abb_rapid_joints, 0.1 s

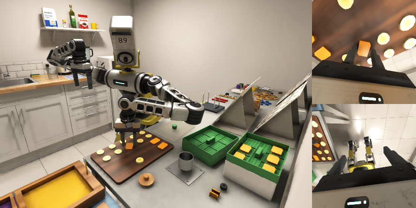R joints 122 37 -78 119 -52 103 -91, 281 -111 262, 0 0 -100, 0 -100 0, 110. L joints 62 67 -62 134 -97 99 98, 315 239 36, 0 0 -100, 55 -84 0, 42. Torso joints 354. Base. Camera 809 716 486, -78 -51 -35, -55 83 0
T_ROB_R: MoveAbsJ [121.6,37.5,-77.8,118.7,-51.8,103.4,-91.3], vmax, fine, tool0;
T_ROB_R: g_MoveTo 110.0;
T_ROB_L: MoveAbsJ [61.7,66.5,-61.9,134.1,-96.7,98.6,97.6], vmax, fine, tool0;
T_ROB_L: g_MoveTo 42.1;
Set_torso [354.5];
Set_base [0.0,0.0,0.0];

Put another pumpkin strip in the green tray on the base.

T_ROB_L: MoveAbsJ [60.6,66.5,-62.6,134.1,-98.2,97.7,97.4], vmax, fine, tool0;
